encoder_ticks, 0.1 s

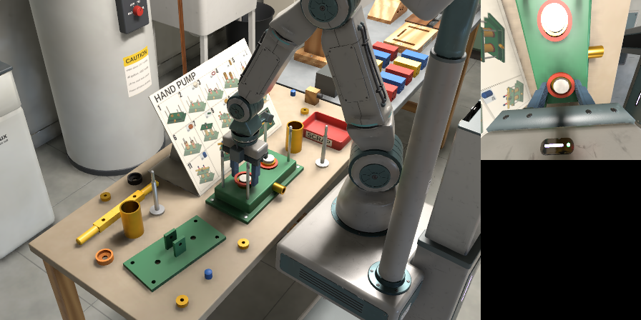R joints -25 15 -13 139 7 26 94, 375 72 72, 0 -1 -100, -100 -4 0, 53. Torso joints 506. Base. Camera -292 920 965, 49 -62 -61, -78 -63 0
1763,2224,1900,3629,2127,2345,3118,53,506,0,0,2048

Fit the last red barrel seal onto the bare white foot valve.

1763,2227,1902,3630,2129,2340,3118,51,506,0,0,2048
